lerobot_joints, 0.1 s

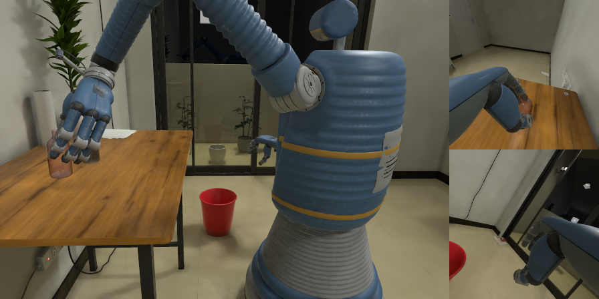R joints 49 68 85 111 -29 55 -64, 655 -440 464, 50 -6 -86, 85 -12 51, 80, tips 26 22 198, 37 127 200, 7 128 200, -22 129 194. L joints 161 41 -13 104 -77 -87 -170, 410 820 856, 14 53 -84, 97 -23 1, 48, tips 27 -38 198, 37 -111 199, 7 -112 199, -22 -107 194. Torso joints 15. Camera -422 1088 1100, 63 -71 -30, -74 -67 2
{"right_j1.pos": 48.7, "right_j2.pos": 67.8, "right_j3.pos": 84.8, "right_j4.pos": 111.0, "right_j5.pos": -28.7, "right_j6.pos": 55.1, "right_j7.pos": -64.1, "right_grip.pos": 52, "right_thumb_x.pos": 26.3, "right_thumb_y.pos": 21.5, "right_thumb_z.pos": 198.0, "right_index_x.pos": 36.9, "right_index_y.pos": 127.5, "right_index_z.pos": 200.2, "right_middle_x.pos": 7.4, "right_middle_y.pos": 127.9, "right_middle_z.pos": 199.8, "right_ring_x.pos": -21.9, "right_ring_y.pos": 128.5, "right_ring_z.pos": 193.9, "left_j1.pos": 161.2, "left_j2.pos": 40.9, "left_j3.pos": -13.4, "left_j4.pos": 103.8, "left_j5.pos": -77.2, "left_j6.pos": -87.1, "left_j7.pos": -169.6, "left_grip.pos": 31, "left_thumb_x.pos": 26.8, "left_thumb_y.pos": -37.9, "left_thumb_z.pos": 197.5, "left_index_x.pos": 37.1, "left_index_y.pos": -111.3, "left_index_z.pos": 199.5, "left_middle_x.pos": 6.9, "left_middle_y.pos": -112.0, "left_middle_z.pos": 199.5, "left_ring_x.pos": -21.6, "left_ring_y.pos": -106.7, "left_ring_z.pos": 193.7, "t1.pos": 14.9}

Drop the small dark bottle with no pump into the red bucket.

{"right_j1.pos": 48.7, "right_j2.pos": 67.8, "right_j3.pos": 84.8, "right_j4.pos": 111.1, "right_j5.pos": -28.6, "right_j6.pos": 55.1, "right_j7.pos": -64.2, "right_grip.pos": 52, "right_thumb_x.pos": 26.1, "right_thumb_y.pos": 21.6, "right_thumb_z.pos": 198.0, "right_index_x.pos": 36.9, "right_index_y.pos": 127.5, "right_index_z.pos": 200.1, "right_middle_x.pos": 6.9, "right_middle_y.pos": 128.2, "right_middle_z.pos": 200.1, "right_ring_x.pos": -22.2, "right_ring_y.pos": 129.2, "right_ring_z.pos": 193.4, "left_j1.pos": 162.6, "left_j2.pos": 38.1, "left_j3.pos": -11.2, "left_j4.pos": 110.2, "left_j5.pos": -74.4, "left_j6.pos": -88.6, "left_j7.pos": -163.7, "left_grip.pos": 21, "left_thumb_x.pos": 28.9, "left_thumb_y.pos": -61.9, "left_thumb_z.pos": 192.7, "left_index_x.pos": 36.9, "left_index_y.pos": -95.2, "left_index_z.pos": 196.4, "left_middle_x.pos": 7.1, "left_middle_y.pos": -102.7, "left_middle_z.pos": 197.2, "left_ring_x.pos": -21.7, "left_ring_y.pos": -106.7, "left_ring_z.pos": 193.7, "t1.pos": 14.4}
